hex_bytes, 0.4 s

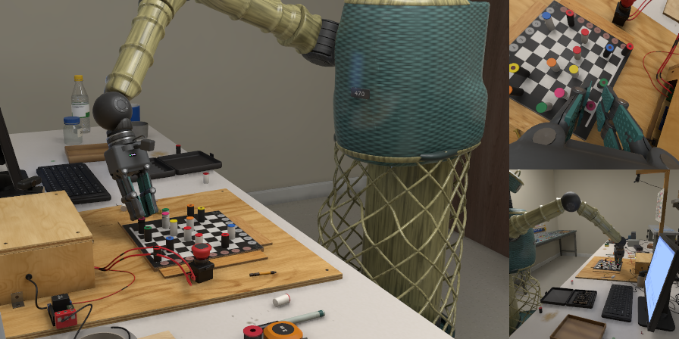R -240 494 1334, 32 87 -38, -76 0 -65, 21. Camera 562, 0 29 96, 100 -1 0

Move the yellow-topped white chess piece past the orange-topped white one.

94673E796800800800C47
